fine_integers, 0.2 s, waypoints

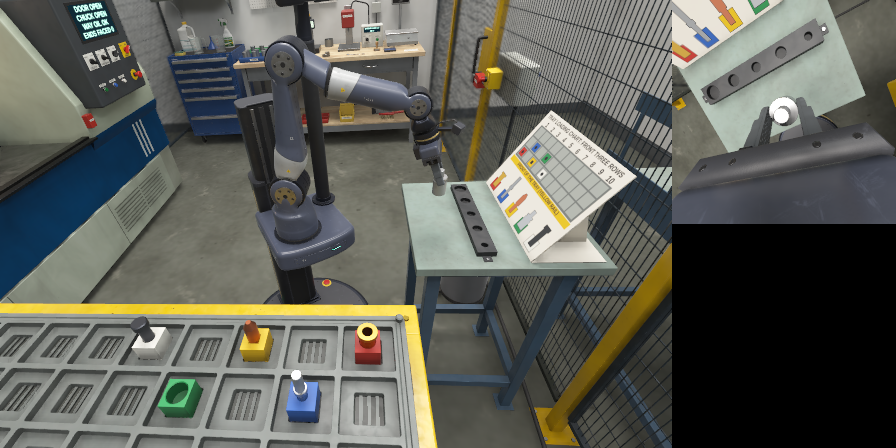R 317 371 184, 22 28 -94, 75 -66 -2, 37. Base. Camera 945 -230 678, -73 31 -61, 44 89 -8
31687,37106,18433,-26742,-12132,-4717,3719,0,0,0

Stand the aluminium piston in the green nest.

34276,32116,18877,-27582,-10698,-4966,42,13,-11,1
